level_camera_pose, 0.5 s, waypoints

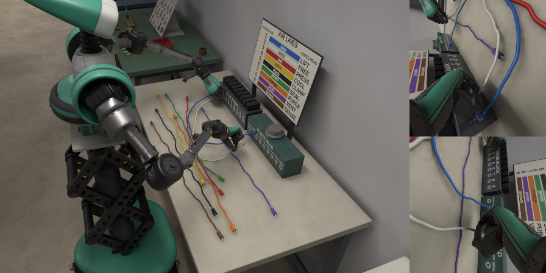R 138 927 1120, 52 84 -13, 23 1 97, 0, tips 18 38 106, 19 54 109, 7 44 65, -10 42 58, -21 41 53. L 71 943 1575, 49 82 29, -30 -15 94, 0, tips 18 -36 107, 19 -55 109, 7 -45 63, -10 -43 56, -22 -42 51. Base. Camera 982, 0 61 79, 100 0 0
R535732530552584487523501597000t500500500i500500500m500500500r500500500l500500500 L518736644549582529470485594000t500500500i500500500m500500500r500500500l500500500 B500500500

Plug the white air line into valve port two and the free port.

R527733523542585469558501582000t500504498i501496497m500500501l500500501 L519736644550582529469485594000t501491496i502510495l501501501
